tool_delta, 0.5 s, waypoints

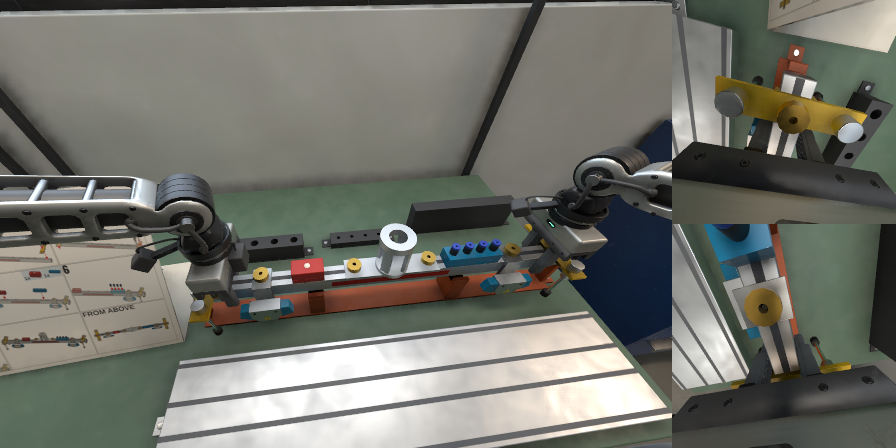R 388 421 309, 0 100 0, -12 0 99, 30. L -186 423 241, 0 100 0, -12 0 99, 30. Base. Head -7 46. Camera 507, 0 72 70, 100 0 0

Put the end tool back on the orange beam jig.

R500499504500500500470 L501499504500499500470 B500500500
